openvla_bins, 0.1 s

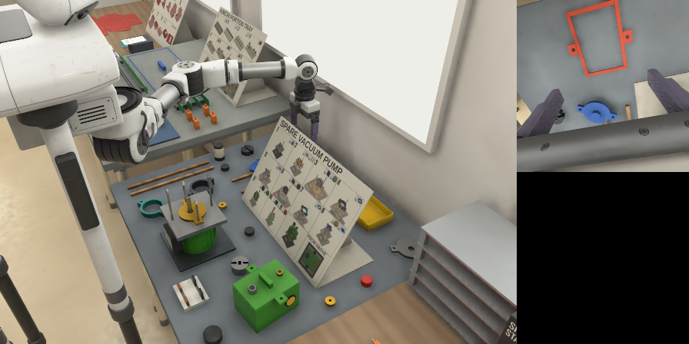R 152 -143 1529, 3 80 60, 48 51 -71, 110. Base. Camera 953, -3 -80 -60

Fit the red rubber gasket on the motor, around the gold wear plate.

128 140 137 128 128 128 255 128 128 128
